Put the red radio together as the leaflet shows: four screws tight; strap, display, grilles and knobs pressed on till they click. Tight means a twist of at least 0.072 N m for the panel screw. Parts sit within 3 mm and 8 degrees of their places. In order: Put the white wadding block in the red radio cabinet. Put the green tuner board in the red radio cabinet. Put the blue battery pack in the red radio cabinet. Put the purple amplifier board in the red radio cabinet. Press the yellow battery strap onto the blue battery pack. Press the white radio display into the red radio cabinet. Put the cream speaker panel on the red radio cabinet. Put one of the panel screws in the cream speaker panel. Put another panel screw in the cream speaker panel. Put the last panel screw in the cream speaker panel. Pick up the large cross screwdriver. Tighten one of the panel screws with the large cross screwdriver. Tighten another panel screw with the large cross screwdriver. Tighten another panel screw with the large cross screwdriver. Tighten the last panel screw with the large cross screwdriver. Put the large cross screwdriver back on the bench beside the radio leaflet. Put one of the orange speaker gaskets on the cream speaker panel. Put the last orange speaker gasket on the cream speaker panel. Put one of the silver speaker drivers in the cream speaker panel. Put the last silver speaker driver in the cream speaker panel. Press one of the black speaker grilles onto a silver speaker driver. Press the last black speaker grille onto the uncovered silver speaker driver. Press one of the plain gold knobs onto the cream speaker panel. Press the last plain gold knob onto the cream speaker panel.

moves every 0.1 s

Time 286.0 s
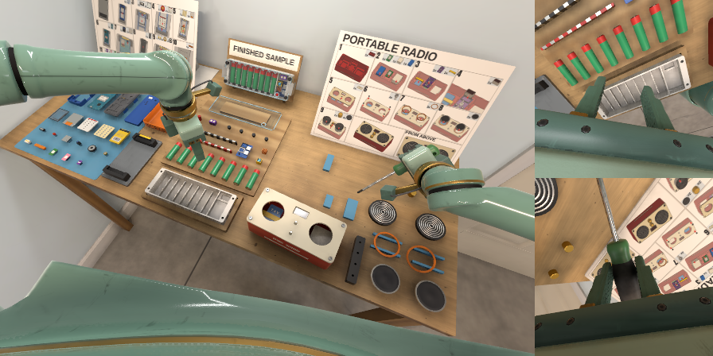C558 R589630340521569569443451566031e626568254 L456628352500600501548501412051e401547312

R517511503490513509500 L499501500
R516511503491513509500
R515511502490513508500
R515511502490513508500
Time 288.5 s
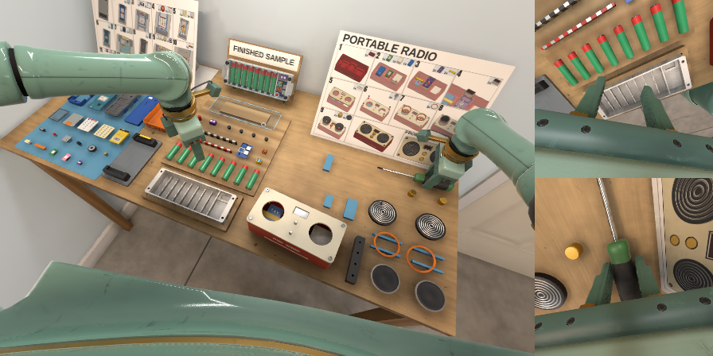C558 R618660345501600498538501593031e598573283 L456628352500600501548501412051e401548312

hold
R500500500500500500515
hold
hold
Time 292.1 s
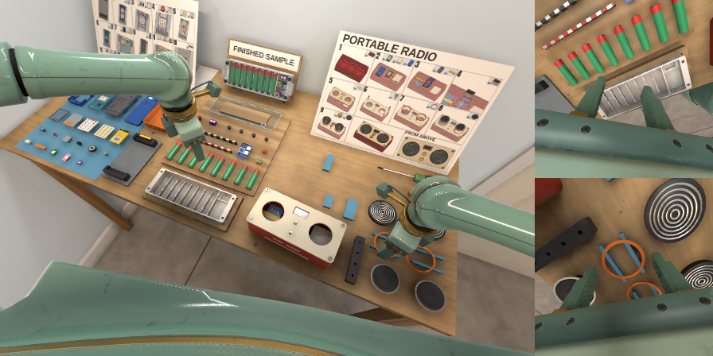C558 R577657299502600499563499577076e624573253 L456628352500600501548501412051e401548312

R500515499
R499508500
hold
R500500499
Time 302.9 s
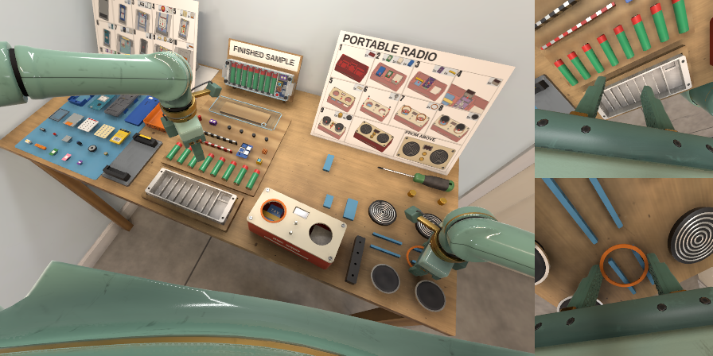C558 R595660289513599505563488577063e630569242 L456628352500600501548501412051e401548312

R500475499
R499460499
R495453500
R488455502499500502500
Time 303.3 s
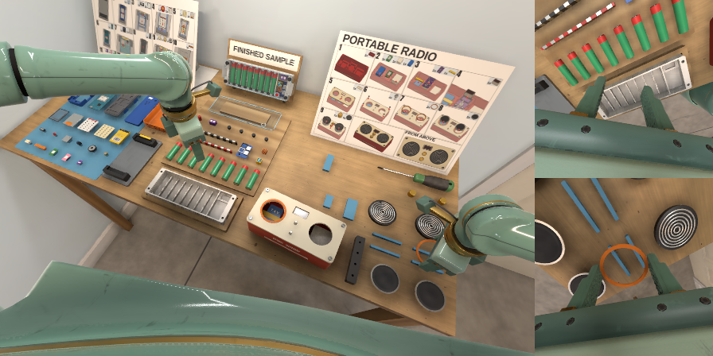C558 R594645289513599505563488577063e634562239 L456628352500600501548501412051e401548312

R472469505498501503500
R457485508497501504500e490508530
R449494510497501505500
R447498510497502506500
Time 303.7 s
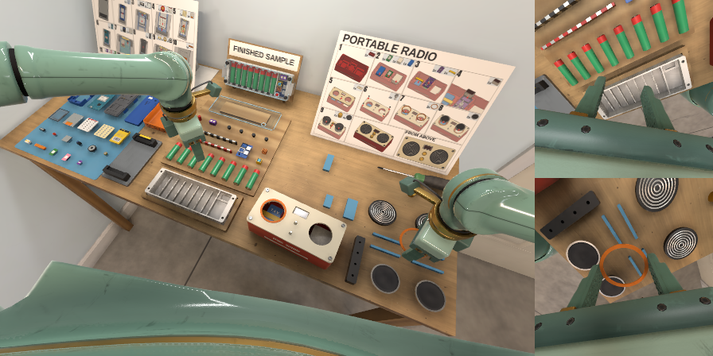C558 R578636293507600502564494576063e630564250 L456628352500600501548501412051e401548312

R447499509497502506500
R447499509498502506500
R448499509498501506500
R447499509497501506500
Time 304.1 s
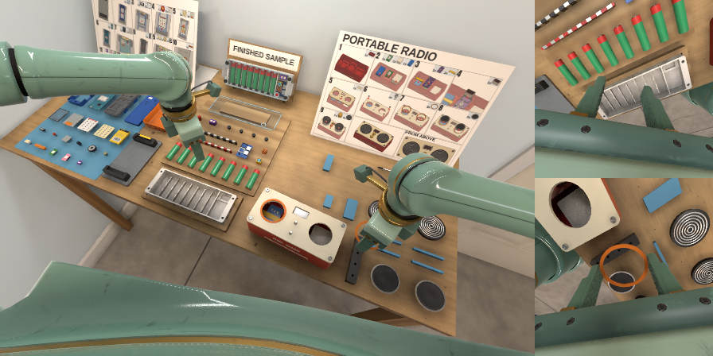C558 R555636297499600498567502574063e618571265 L456628352500600501548501412051e401548312

R448500509498502506500
R451502509498502506500
R466511506
R483518503500500502500
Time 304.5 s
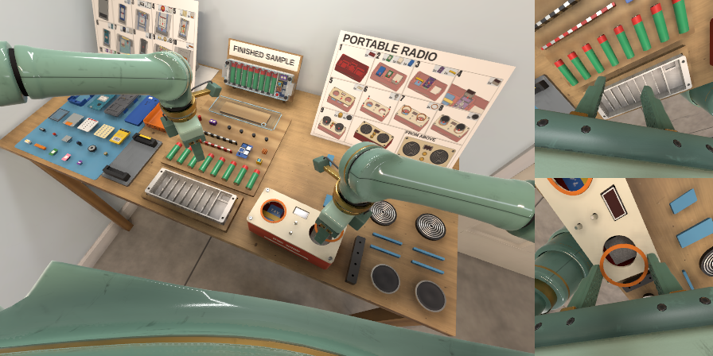C558 R535639301493600495568509573063e605576276 L456628352500600501548501412051e402548312

R494514500500500502500
hold
hold
R500500500
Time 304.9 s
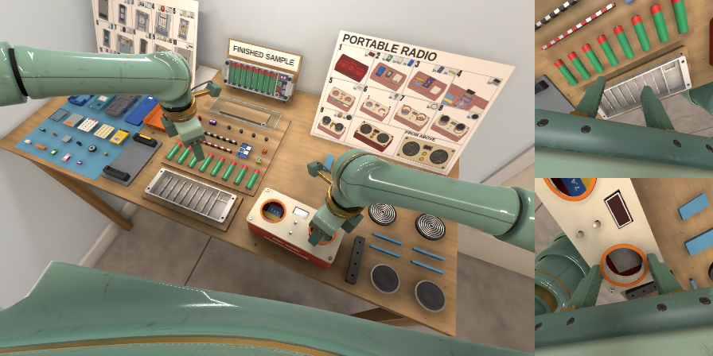C558 R534642301491599495568510573063e604578275 L456628352500600501548501412051e401548312

R500500500500500499500
R500501499502500496500
R500501498503500494500
R499501498504500493500
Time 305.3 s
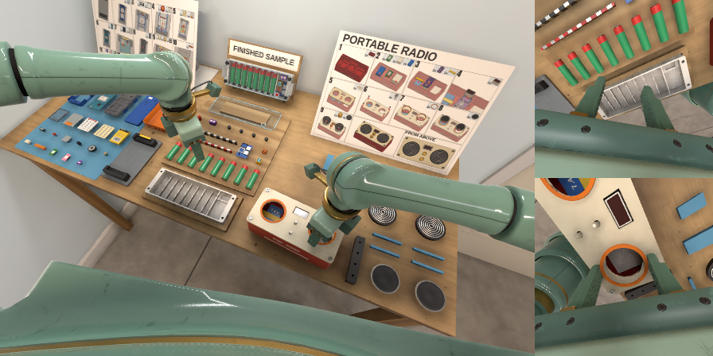C558 R533643301496600497568505573063e602578276 L456628352500600501548501412051e401548312

R499502499503500493500
R499505500502500496500
R500507500
R500505499
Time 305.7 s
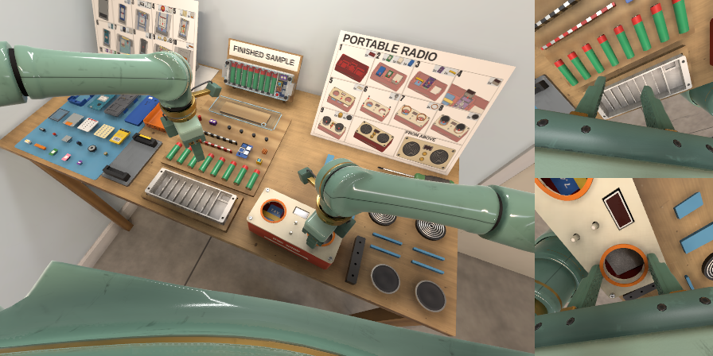C558 R533645301502600500568498573063e600579278 L456628352500600501548501412051e401548312

hold
hold
R501501499500500500514
R501501499500500500504
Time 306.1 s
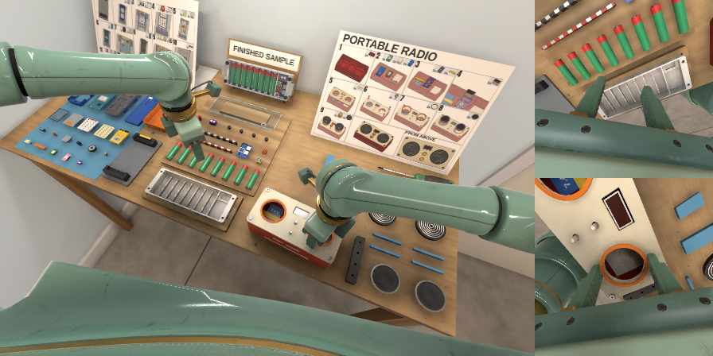C558 R533645301502600500569499573064e600579278 L456628352500600501548501412051e401548312

hold
hold
R500497500
R500489500
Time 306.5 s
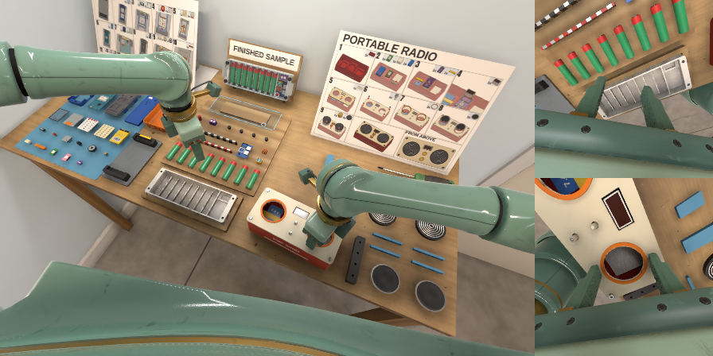C558 R533645301502600500569499573067e600579278 L456628352500600501548501412051e401548312

R500487499
R500493499
hold
R500499500
hold
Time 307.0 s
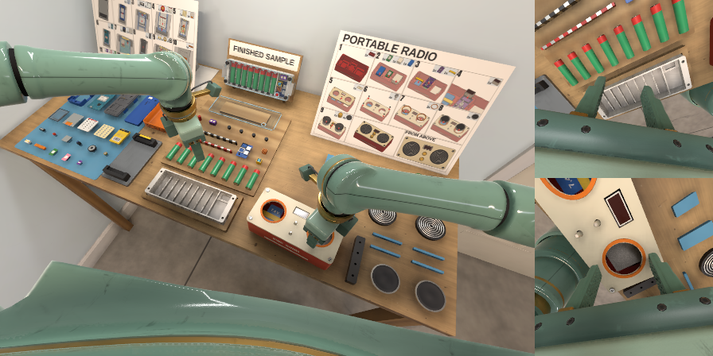C558 R533641301502600500569499573067e600577279 L456628352500600501548501412051e401548312

R504496498500501500509
R511491493500503500500
R521490487500507500500
R531495480500511500500
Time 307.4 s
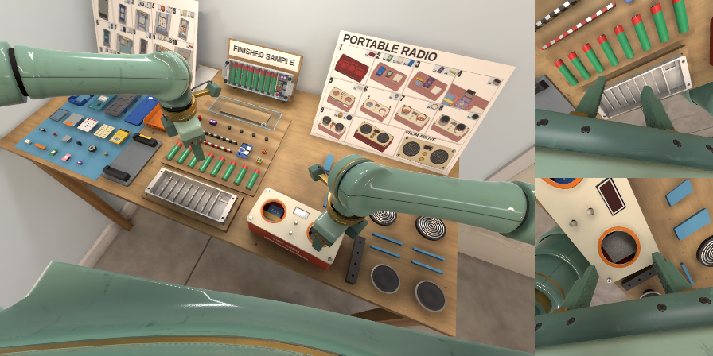C558 R538638298502600500572498569076e606575276 L456628352500600501548501412051e401548312

R537499475500514500500
R539500474500515500500
R539501474500514500500
R540501474500514499500
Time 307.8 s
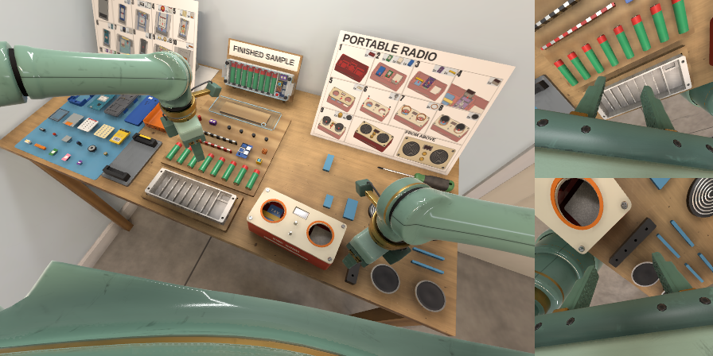C558 R555638287501600501586498552076e621571261 L456628352500600501548501412051e401548312

R536505476500513499500
R531513480500512500500
R523520485500508500500
R511523493500504500500
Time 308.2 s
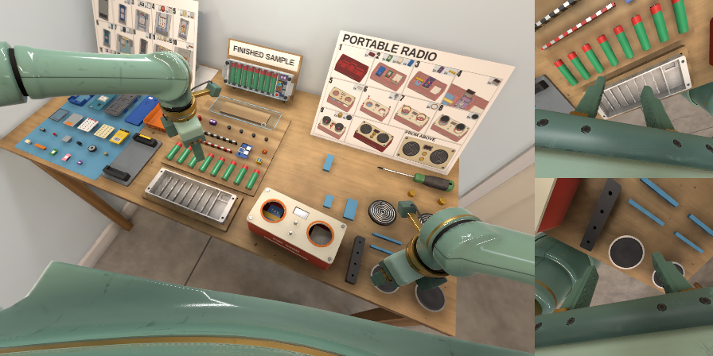C558 R568643278502600501593498536076e629568247 L456628352500600501548501412051e401548312

R502518498
R500508500
hold
hold
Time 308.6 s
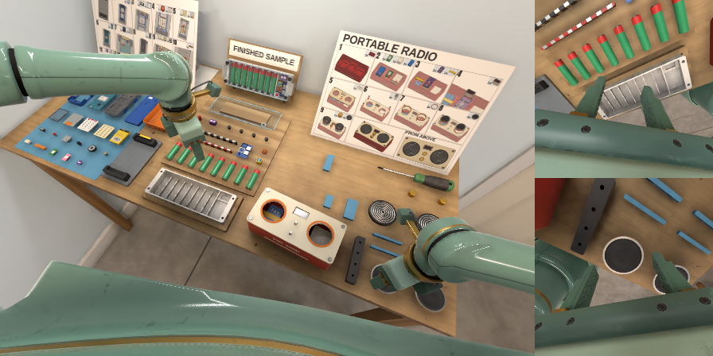C558 R569648277502600500594498535076e629570246 L456628352500600501548501412051e401548312

R499507500
R498514501
R499516501
R500513500
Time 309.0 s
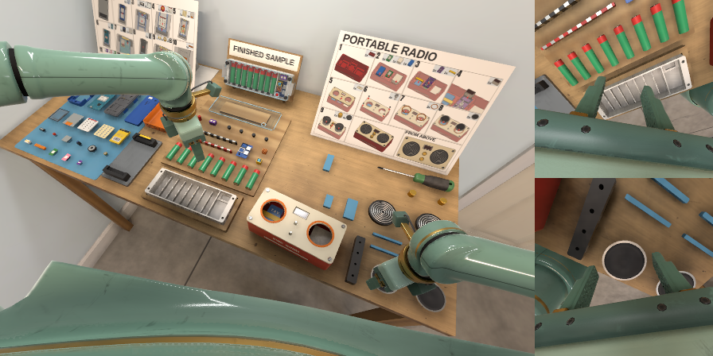C558 R569653278502600500594498535076e627572246 L456628352500600501548501412051e401548312

R500508499
hold
hold
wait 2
R500500500500500500460
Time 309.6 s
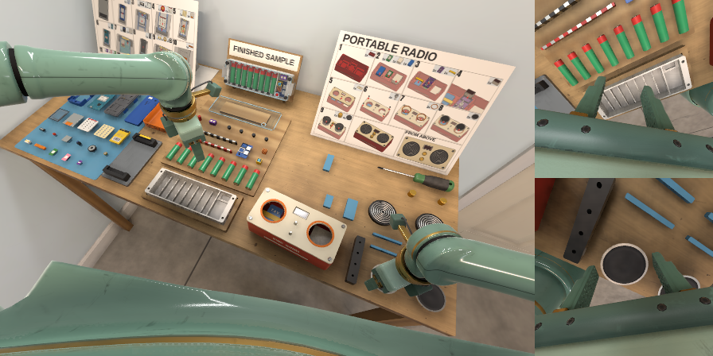C558 R569655278502600501594498535076e627573246 L456628352500600501548501412051e401548312

R500500500500500500460
R500499500500500500460
R500499499500500500490
R500499499500500500490
R500496500500500500490
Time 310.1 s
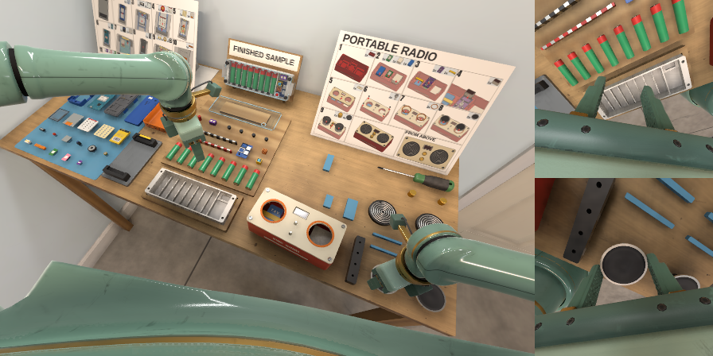C558 R569655277502600500594498535062e627573246 L456628352500600501548501412051e401548312

R500489500
R500475500
R499461499
R496454501
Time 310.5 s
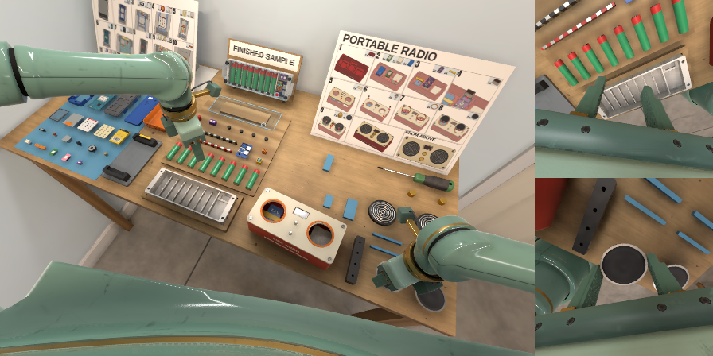C558 R569645278502600501594498535062e629568246 L456628352500600501548501412051e401548312

R489455505
R476468514
R463484522499501499500
R456494526
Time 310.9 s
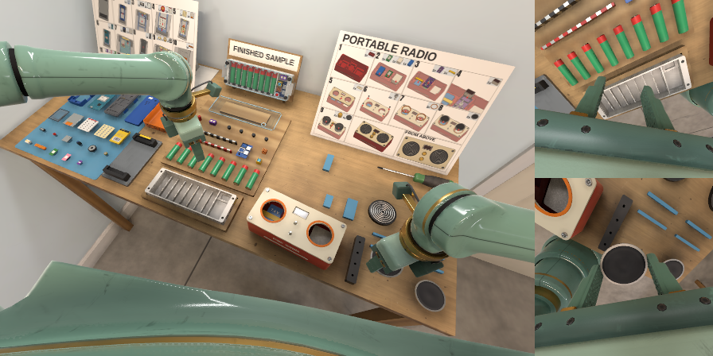C558 R559631284502600500594498534062e624567259 L456628352500600501548501412051e401548312

R455497526500501501500
R455498525500501501500
R456499525500502501500
R456499526
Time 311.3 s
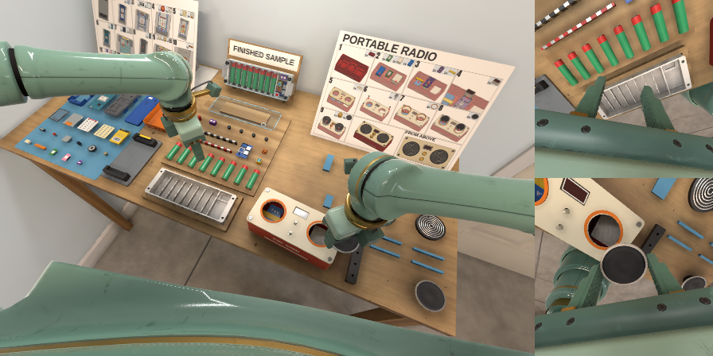C558 R540631295503600499595498532062e608571277 L456628352500600501548501412051e401548312

R455499526
R455499525501501501500e456505524
R456499525501502501500e456504520
R457499525e455502517
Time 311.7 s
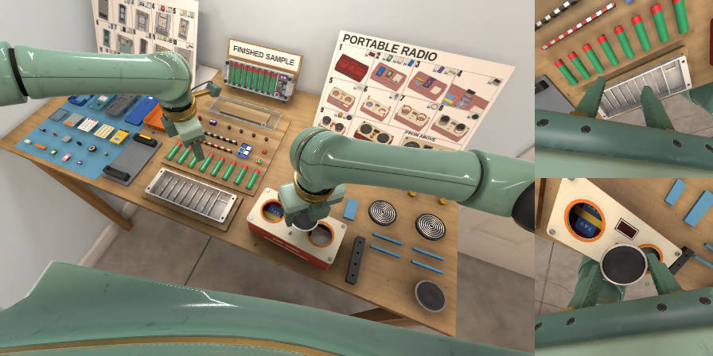C558 R520631307502600499595498531062e588572289 L456628352500600501548501412051e401548312

R458500525500501501500e456502514
R469508518
R482514510501501500500
R493511504
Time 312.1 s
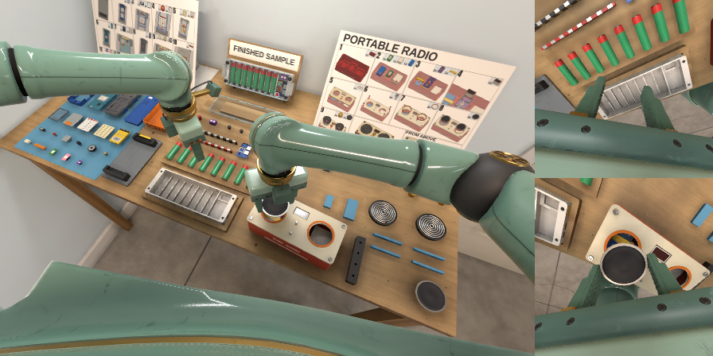C558 R506634315503600499596498529062e573574292 L456628352500600501548501412051e401547312

R499504501501500501500
hold
hold
R501507501500501499500
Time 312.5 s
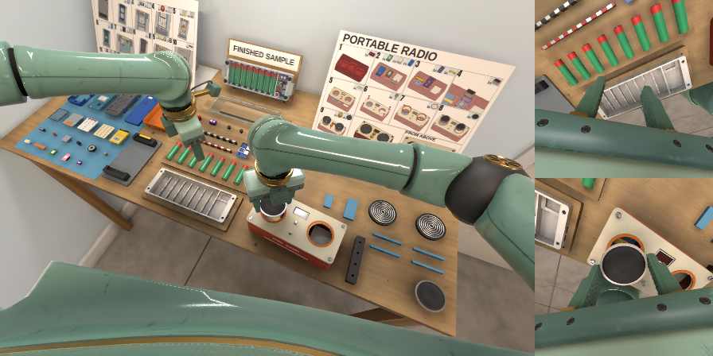C558 R506635316502600500596498529062e573575292 L456628352500600501548501412051e401547312

R502515502501501499500
R502517501
R501515500
R500512500
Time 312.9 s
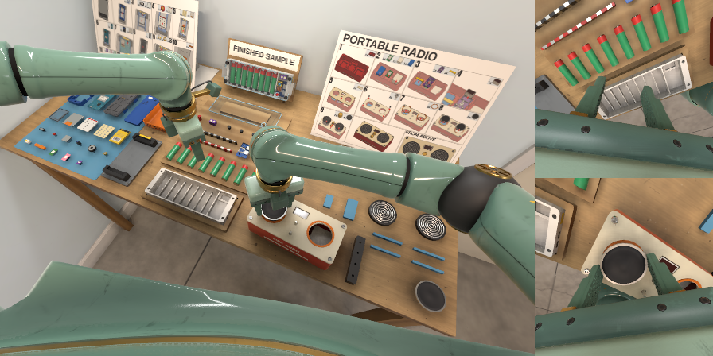C558 R506642316503600501596497528062e572579290 L456628352500600501548501412051e401548312

R500510500
hold
R501502500
hold
hold
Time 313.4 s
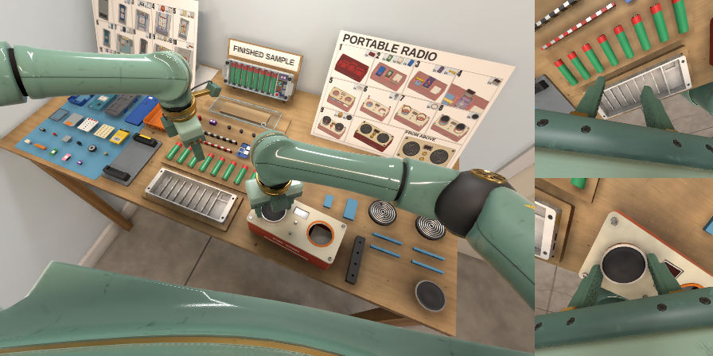C558 R506644316503600501596497528062e571580290 L456628352500600501548501412051e401548312

R500502500500500500515
R500502500500500500513
hold
hold
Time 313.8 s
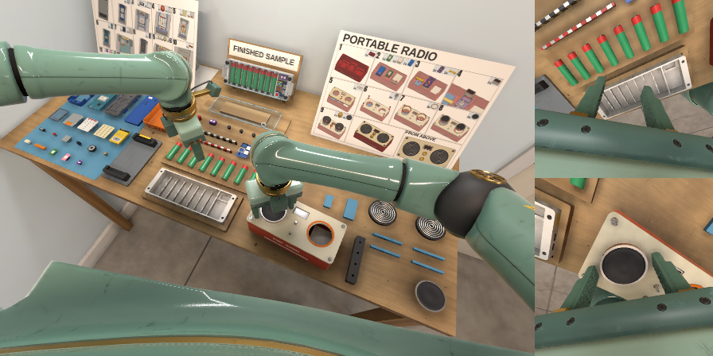C558 R506645316503600501596497529075e571580289 L456628352500600501548501412051e401548312

R500496500
R500489500
R507484495500503500500
R521484488500507500500
